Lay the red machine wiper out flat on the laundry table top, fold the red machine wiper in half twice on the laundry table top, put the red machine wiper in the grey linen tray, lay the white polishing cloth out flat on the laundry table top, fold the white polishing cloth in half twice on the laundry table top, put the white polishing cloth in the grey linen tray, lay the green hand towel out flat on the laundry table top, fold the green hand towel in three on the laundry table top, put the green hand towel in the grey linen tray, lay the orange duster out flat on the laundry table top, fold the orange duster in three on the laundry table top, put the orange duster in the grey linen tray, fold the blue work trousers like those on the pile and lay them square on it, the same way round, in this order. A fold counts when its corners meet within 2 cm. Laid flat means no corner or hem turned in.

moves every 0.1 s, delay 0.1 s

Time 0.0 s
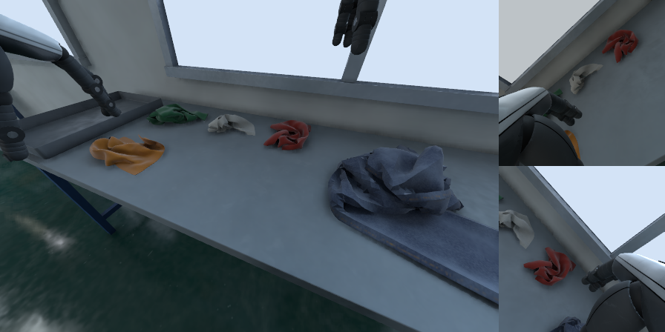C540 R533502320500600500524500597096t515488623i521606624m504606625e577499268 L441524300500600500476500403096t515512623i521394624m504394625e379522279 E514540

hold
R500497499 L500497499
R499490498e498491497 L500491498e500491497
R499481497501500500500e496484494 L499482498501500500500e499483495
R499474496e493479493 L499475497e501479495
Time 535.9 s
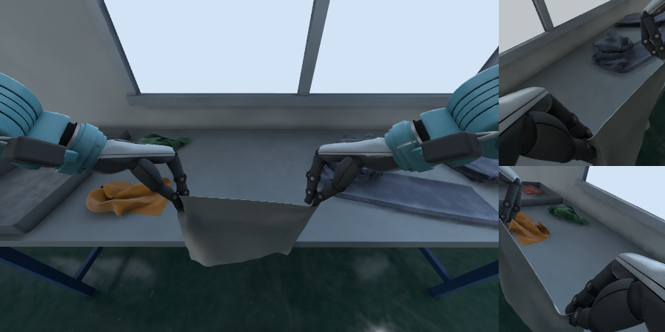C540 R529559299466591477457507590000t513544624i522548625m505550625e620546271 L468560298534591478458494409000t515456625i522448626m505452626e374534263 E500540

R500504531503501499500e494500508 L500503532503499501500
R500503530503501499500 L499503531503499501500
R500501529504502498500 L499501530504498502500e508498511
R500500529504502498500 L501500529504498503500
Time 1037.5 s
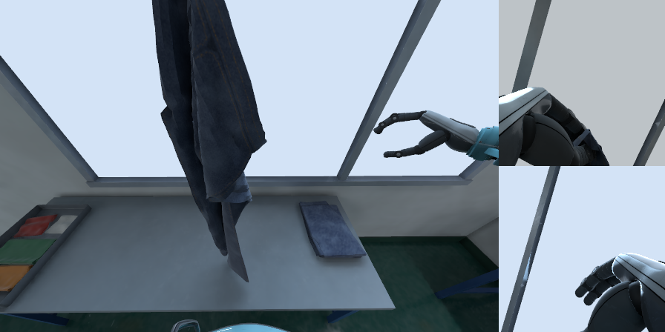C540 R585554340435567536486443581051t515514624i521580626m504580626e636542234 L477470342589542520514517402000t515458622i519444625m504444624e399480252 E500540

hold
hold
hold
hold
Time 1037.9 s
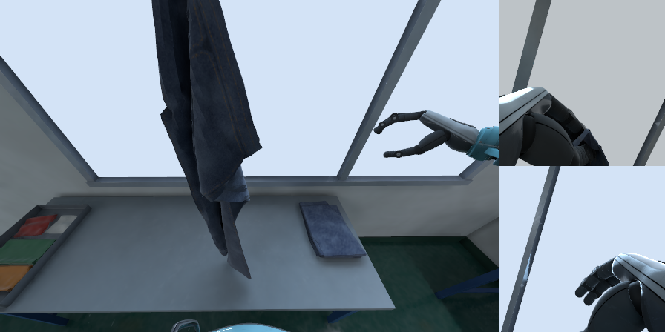C540 R585554340435567536486443581051t515514624i521580626m504580626e636542234 L477470342589542520514517402000t515458622i519444625m504444624e399480252 E500540

hold
hold
hold
hold
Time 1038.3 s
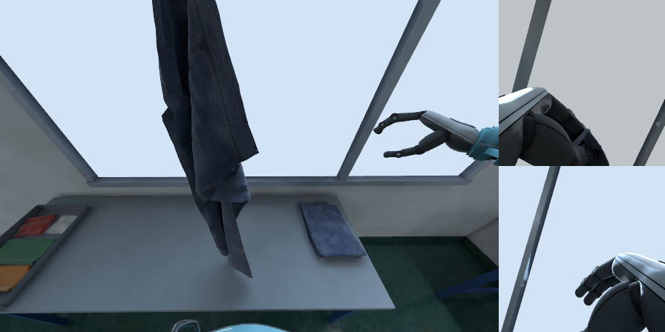C540 R585554340435567536486443581051t515514624i521580626m504580626e636542234 L477470342589542520514517402000t515458622i519444625m504444624e399480252 E500540

hold
hold
hold
hold
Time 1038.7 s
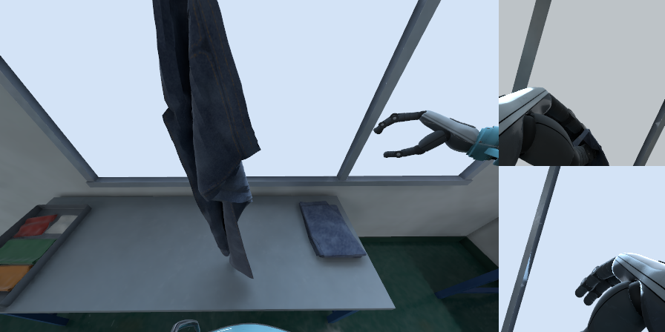C540 R585554340435567536486443581051t515514624i521580626m504580626e636542234 L477470342589542520514517402000t515458622i519444625m504444624e399480252 E500540

hold
hold
hold
hold
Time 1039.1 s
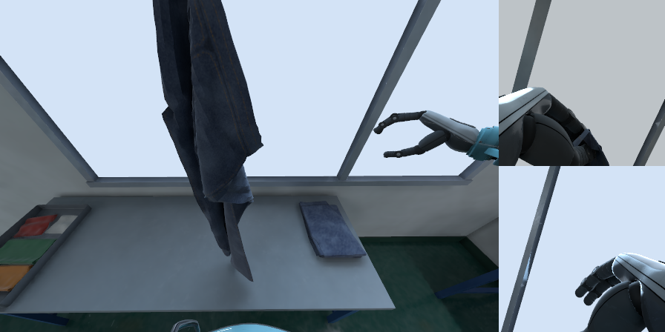C540 R585554340435567536486443581051t515514624i521580626m504580626e636542234 L477470342589542520514517402000t515458622i519444625m504444624e399480252 E500540

hold
hold
hold
hold
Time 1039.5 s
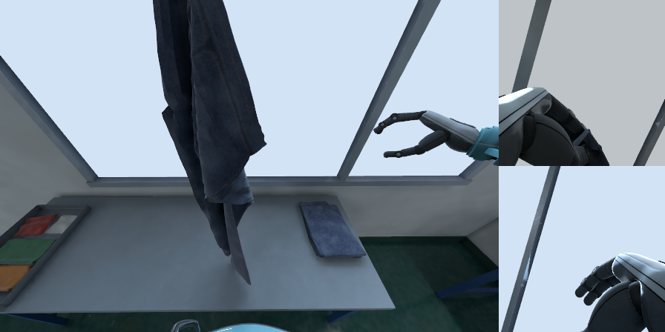C540 R585554340435567536486443581051t515514624i521580626m504580626e636542234 L477470342589542520514517402000t515458622i519444625m504444624e399480252 E500540

hold
hold
hold
hold
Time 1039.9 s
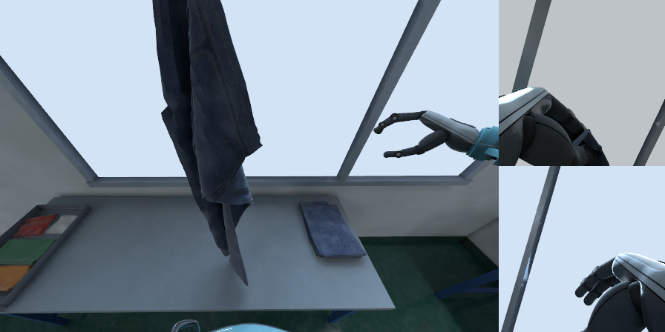C540 R585554340435567536486443581051t515514624i521580626m504580626e636542234 L477470342589542520514517402000t515458622i519444625m504444624e399480252 E500540

hold
hold
hold
hold
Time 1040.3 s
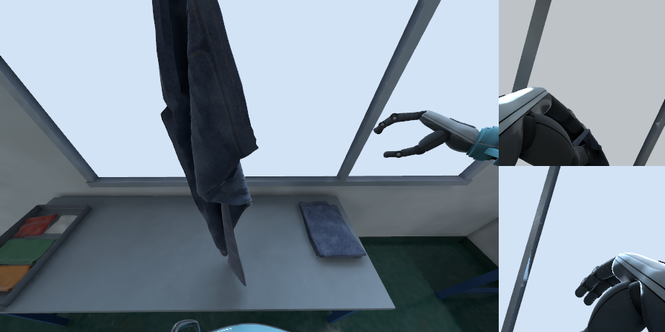C540 R585554340435567536486443581051t515514624i521580626m504580626e636542234 L477470342589542520514517402000t515458622i519444625m504444624e399480252 E500540

hold
hold
hold
hold
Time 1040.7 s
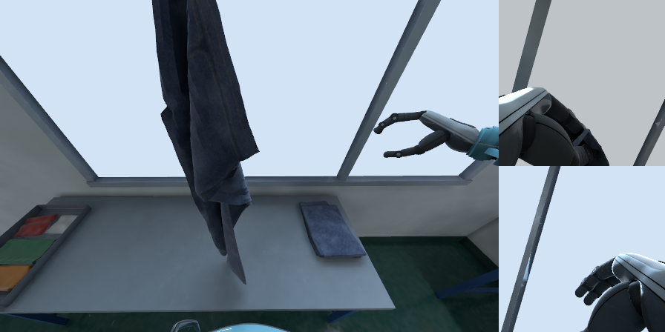C540 R585554340435567536486443581051t515514624i521580626m504580626e636542234 L477470342589542520514517402000t515458622i519444625m504444624e399480252 E500540

hold
hold
hold
hold
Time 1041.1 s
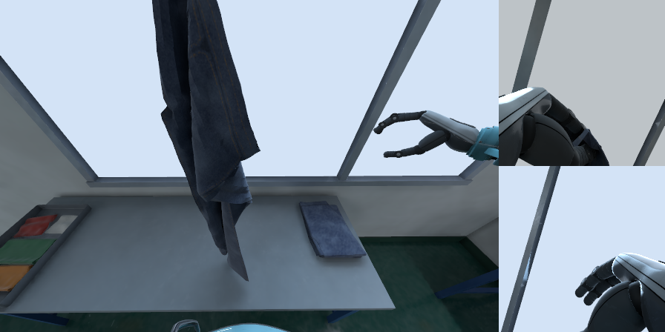C540 R585554340435567536486443581051t515514624i521580626m504580626e636542234 L477470342589542520514517402000t515458622i519444625m504444624e399480252 E500540

hold
hold
hold
hold
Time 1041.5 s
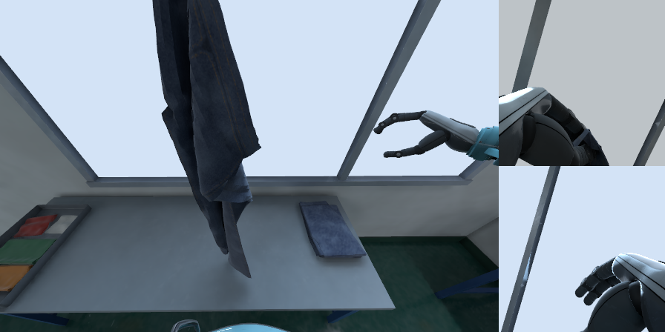C540 R585554340435567536486443581051t515514624i521580626m504580626e636542234 L477470342589542520514517402000t515458622i519444625m504444624e399480252 E500540

hold
hold
hold
hold
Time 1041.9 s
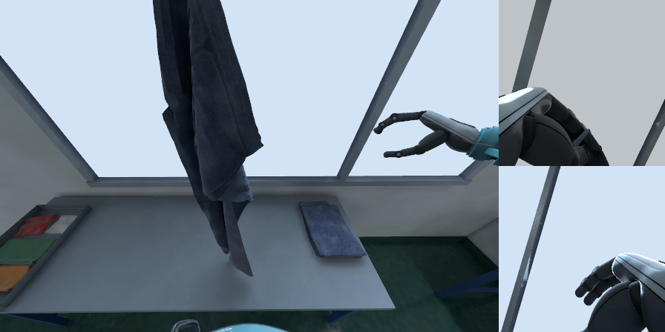C540 R585554340435567536486443581051t515514624i521580626m504580626e636542234 L477470342589542520514517402000t515458622i519444625m504444624e399480252 E500540

hold
hold
hold
hold
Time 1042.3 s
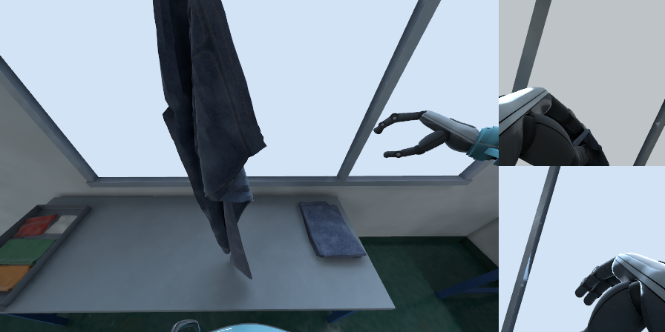C540 R585554340435567536486443581051t515514624i521580626m504580626e636542234 L477470342589542520514517402000t515458622i519444625m504444624e399480252 E500540

hold
hold
hold
hold
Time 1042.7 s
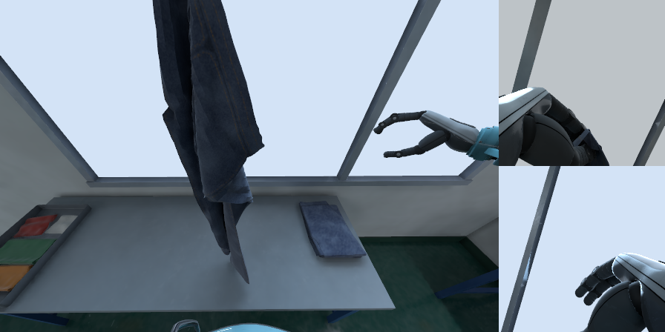C540 R585554340435567536486443581051t515514624i521580626m504580626e636542234 L477470342589542520514517402000t515458622i519444625m504444624e399480252 E500540

hold
hold
hold
hold
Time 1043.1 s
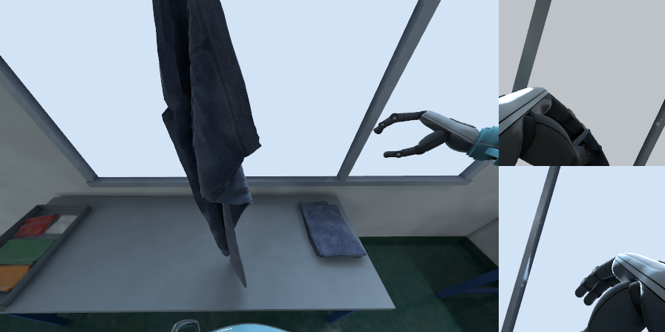C540 R585554340435567536486443581051t515514624i521580626m504580626e636542234 L477470342589542520514517402000t515458622i519444625m504444624e399480252 E500540

hold
hold
hold
hold
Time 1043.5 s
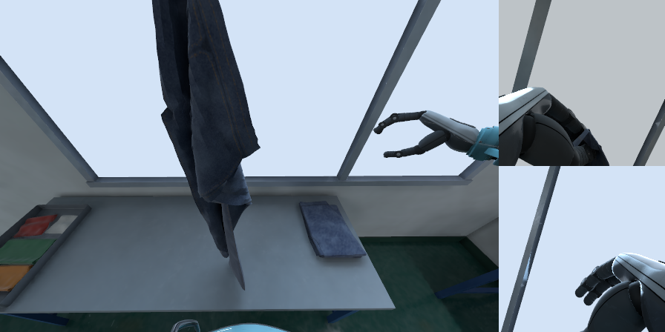C540 R585554340435567536486443581051t515514624i521580626m504580626e636542234 L477470342589542520514517402000t515458622i519444625m504444624e399480252 E500540

hold
hold
hold
hold
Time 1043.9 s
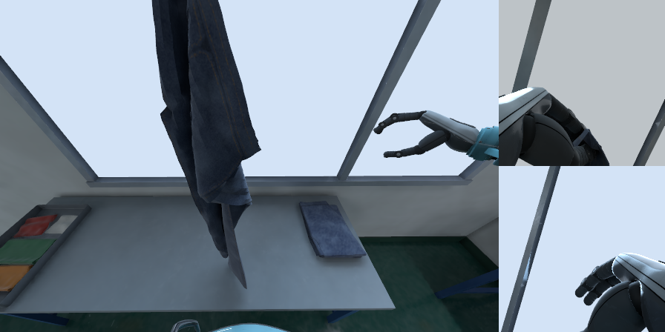C540 R585554340435567536486443581051t515514624i521580626m504580626e636542234 L477470342589542520514517402000t515458622i519444625m504444624e399480252 E500540

hold
hold
hold
hold
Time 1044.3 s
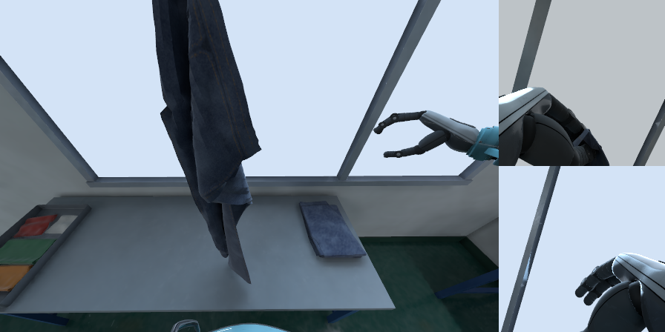C540 R585554340435567536486443581051t515514624i521580626m504580626e636542234 L477470342589542520514517402000t515458622i519444625m504444624e399480252 E500540

hold
hold
hold
hold
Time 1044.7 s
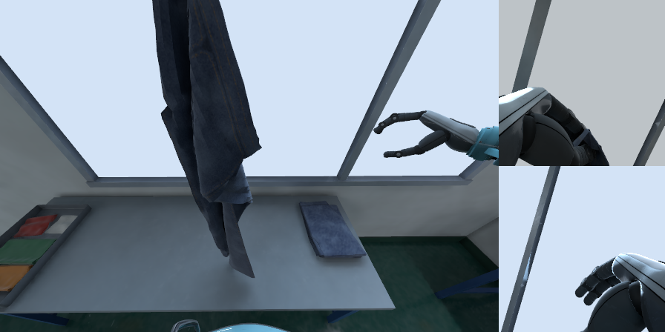C540 R585554340435567536486443581051t515514624i521580626m504580626e636542234 L477470342589542520514517402000t515458622i519444625m504444624e399480252 E500540

hold
hold
hold
hold
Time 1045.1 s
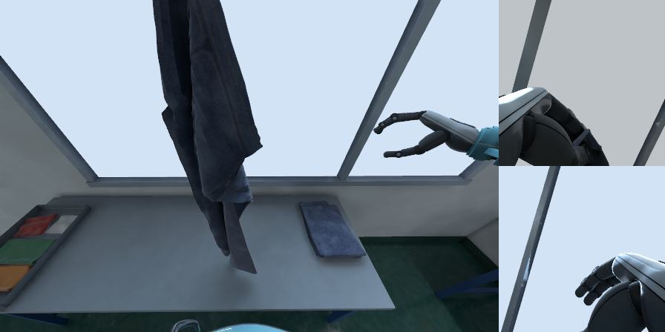C540 R585554340435567536486443581051t515514624i521580626m504580626e636542234 L477470342589542520514517402000t515458622i519444625m504444624e399480252 E500540

hold
hold
hold
hold
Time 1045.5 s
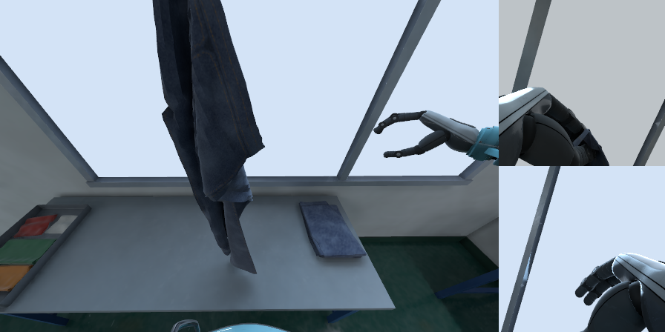C540 R585554340435567536486443581051t515514624i521580626m504580626e636542234 L477470342589542520514517402000t515458622i519444625m504444624e399480252 E500540

hold
hold
hold
hold
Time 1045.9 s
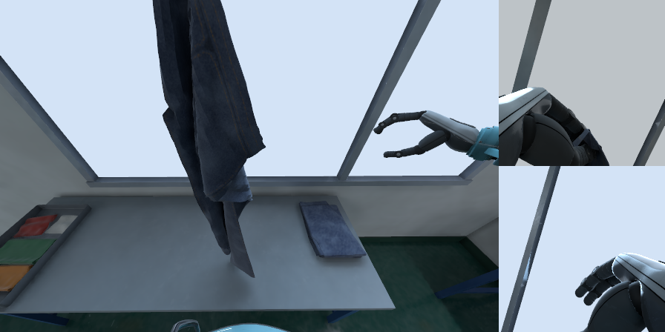C540 R585554340435567536486443581051t515514624i521580626m504580626e636542234 L477470342589542520514517402000t515458622i519444625m504444624e399480252 E500540

hold
hold
hold
hold
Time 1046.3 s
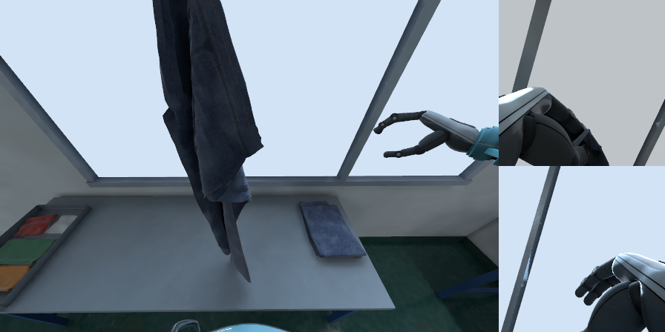C540 R585554340435567536486443581051t515514624i521580626m504580626e636542234 L477470342589542520514517402000t515458622i519444625m504444624e399480252 E500540

hold
hold
hold
hold
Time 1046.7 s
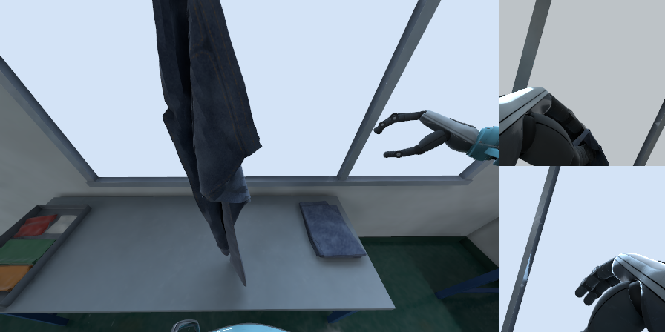C540 R585554340435567536486443581051t515514624i521580626m504580626e636542234 L477470342589542520514517402000t515458622i519444625m504444624e399480252 E500540

hold
hold
hold
hold
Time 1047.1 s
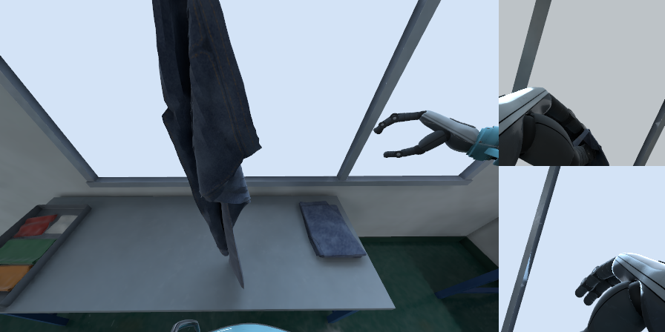C540 R585554340435567536486443581051t515514624i521580626m504580626e636542234 L477470342589542520514517402000t515458622i519444625m504444624e399480252 E500540

hold
hold
hold
hold
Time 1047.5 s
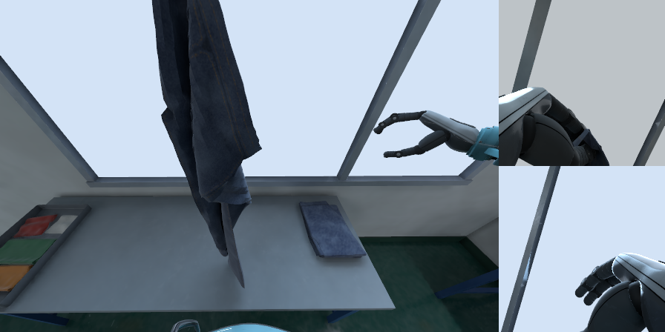C540 R585554340435567536486443581051t515514624i521580626m504580626e636542234 L477470342589542520514517402000t515458622i519444625m504444624e399480252 E500540

hold
hold
hold
hold
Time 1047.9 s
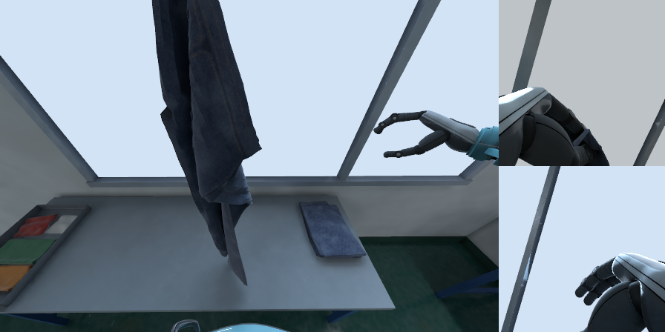C540 R585554340435567536486443581051t515514624i521580626m504580626e636542234 L477470342589542520514517402000t515458622i519444625m504444624e399480252 E500540

hold
hold
hold
hold
